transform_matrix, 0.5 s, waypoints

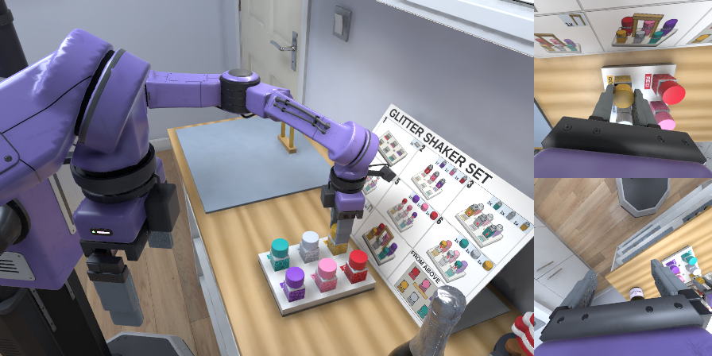R 334 -261 323, 0 0 -100, 0 100 0, 94. L 593 84 81, 0 0 -100, 19 -98 0, 34. Base. Camera 490 -527 654, -7 81 -59, 100 9 1
right matrix: -1.000 -0.001 0.001 0.334 -0.001 1.000 0.001 -0.261 -0.001 0.001 -1.000 0.323; gripper: 0.094
left matrix: 0.982 0.189 0.000 0.593 0.189 -0.982 0.000 0.084 0.000 0.000 -1.000 0.081; gripper: 0.034
base: 0.000 0.000 0.000

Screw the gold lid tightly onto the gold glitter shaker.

right matrix: -1.000 -0.001 0.000 0.334 -0.001 1.000 0.001 -0.261 0.000 0.001 -1.000 0.323
left matrix: 0.445 -0.895 0.000 0.594 -0.895 -0.445 -0.001 0.085 0.001 0.000 -1.000 0.079; gripper: 0.024
base: 0.000 0.000 0.001
